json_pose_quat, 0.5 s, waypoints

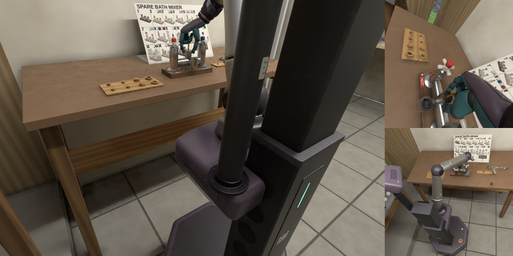R 544 -137 943, 0 0 -100, 64 77 0, 14, tips 12 27 124, 16 69 125, 7 45 69, -9 41 63, -22 40 57. Base. Camera -275 412 1151, 68 -50 -53, -56 -83 5
{"arm": {"position": [0.544, -0.137, 0.943], "rotation": [0.001, 0.341, 0.940, 0.002], "gripper": 0.014, "thumb": [0.012, 0.027, 0.124], "index": [0.016, 0.069, 0.125], "middle": [0.007, 0.045, 0.069], "ring": [-0.009, 0.041, 0.063], "little": [-0.022, 0.040, 0.057]}, "base": [0.000, 0.000, 0.000]}

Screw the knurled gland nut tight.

{"arm": {"position": [0.544, -0.137, 0.944], "rotation": [0.001, 0.341, 0.940, 0.001], "gripper": 0.020, "thumb": [0.006, 0.024, 0.124], "index": [0.023, 0.071, 0.124], "middle": [0.007, 0.045, 0.068], "little": [-0.021, 0.040, 0.056]}}
